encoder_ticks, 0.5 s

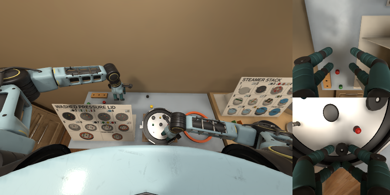R joints 24 50 -78 130 37 -89 138, 221 -147 90, -7 -4 -100, 50 -86 0, 25, tips 19 -21 130, 19 21 131, -19 9 128, -19 -9 128. L joints 81 42 -107 98 79 -69 58, 460 170 156, 0 0 -100, -100 3 0, 34, tips 18 25 131, 19 -25 131, -19 -25 131, -19 25 131. Torso joints 907. Base. Head 0 60. Camera 121 0 729, 49 0 -87, 0 -100 0
2322,2620,1160,3532,2465,1040,3613,25,19,-21,130,19,21,131,-19,9,128,-19,-9,128,2970,2522,835,3164,2951,1264,2705,34,18,25,131,19,-25,131,-19,-25,131,-19,25,131,907,0,0,2048,2048,2734

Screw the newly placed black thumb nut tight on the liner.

2479,2631,1001,3534,2455,1078,2931,23,19,-18,131,19,18,131,-19,17,131,-19,-17,131,2969,2521,835,3162,2951,1265,2704,34,18,26,131,19,-25,131,-19,-24,131,-19,25,131,907,0,0,2048,2048,2734
